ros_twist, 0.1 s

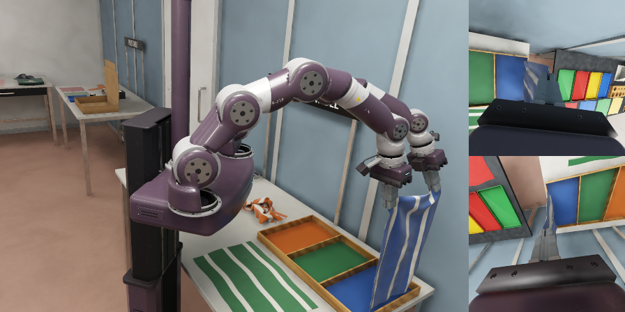R 544 49 436, 19 9 -98, -72 70 -7, 2. L 698 220 434, 45 2 -89, 65 -70 31, 3. Base. Camera 334 -910 885, -23 91 -36, 96 26 6

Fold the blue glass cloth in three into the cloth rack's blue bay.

right_twist: {linear: {x: -0.004, y: 0.000, z: -0.049}, angular: {x: 0.00, y: 0.00, z: 0.00}}
right_gripper: {position: 0.004}
left_twist: {linear: {x: -0.004, y: 0.001, z: -0.048}, angular: {x: 0.00, y: 0.00, z: 0.00}}
left_gripper: {position: 0.003}
cmd_vel: {linear: {x: 0.000, y: 0.000}, angular: {z: 0.00}}
